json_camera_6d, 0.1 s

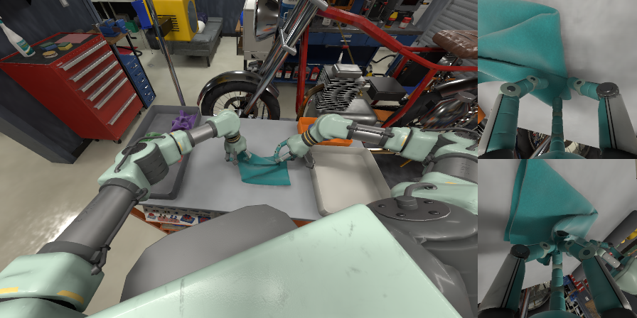R 171 -3 698, -54 45 71, -84 -38 -40, 4, tips 0 -12 146, 6 4 147, -9 5 146. L 4 -10 738, 18 48 86, -83 54 -13, 35, tips 0 26 145, 22 -12 145, -21 -12 145. Base. Head -20 54. Camera 1529, 0 -58 -81
{"right": {"position": [0.171, -0.003, 0.698], "rotation": [-0.093, 0.811, -0.578, -0.836, -0.379, -0.397], "gripper": 0.004, "thumb": [0.000, -0.012, 0.146], "index": [0.006, 0.004, 0.147], "middle": [-0.009, 0.005, 0.146]}, "left": {"position": [0.004, -0.010, 0.738], "rotation": [0.529, 0.687, -0.498, -0.830, 0.542, -0.135], "gripper": 0.035, "thumb": [0.000, 0.026, 0.145], "index": [0.022, -0.012, 0.145], "middle": [-0.021, -0.012, 0.145]}, "base": [0.000, 0.000, 0.000], "head": [-0.349, 0.943]}

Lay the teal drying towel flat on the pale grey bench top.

{"right": {"position": [0.170, -0.003, 0.698], "rotation": [-0.092, 0.811, -0.577, -0.836, -0.378, -0.398], "gripper": 0.038, "thumb": [0.000, 0.017, 0.125], "index": [-0.030, -0.017, 0.110], "middle": [0.027, -0.015, 0.113]}, "left": {"position": [0.006, 0.000, 0.753], "rotation": [0.530, 0.686, -0.498, -0.834, 0.528, -0.160], "gripper": 0.044, "thumb": [0.000, 0.031, 0.147], "index": [0.026, -0.015, 0.146], "middle": [-0.026, -0.015, 0.147]}, "base": [0.000, 0.000, 0.001], "head": [-0.349, 0.943]}
